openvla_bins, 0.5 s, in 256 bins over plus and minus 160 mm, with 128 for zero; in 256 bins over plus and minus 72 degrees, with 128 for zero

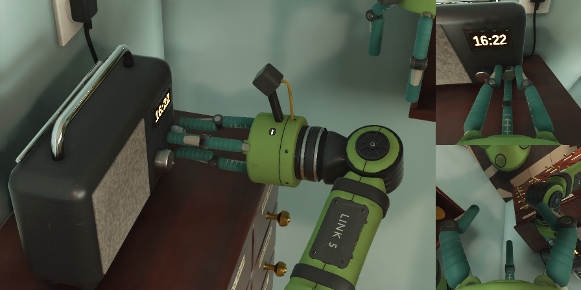R 224 -81 822, 0 80 60, -28 58 -77, 102. L -41 -8 883, -94 -11 32, 25 -87 43, 27. Camera 1696, 0 -80 -60

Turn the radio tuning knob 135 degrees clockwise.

128 128 128 128 128 128 255 128 128 128 45 118 157 53
